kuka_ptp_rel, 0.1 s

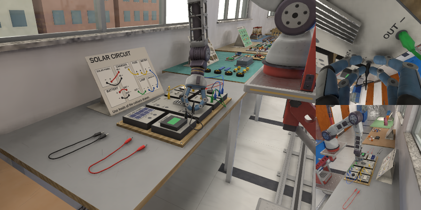R joints 5 54 133 -97 -28 -121, 508 88 60, -13 48 -87, -86 -49 -14, 22, tips 18 -20 131, 18 18 128, -18 9 143, -18 -13 146. Torso joints 561. Base. Camera 132 953 451, 50 -78 -37, -84 -54 -1

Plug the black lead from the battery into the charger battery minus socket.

SET_middle({middle_x 0.0, middle_y 7.2, middle_z 0.8})
SET_ring({ring_x 0.0, ring_y -8.1, ring_z 1.0})
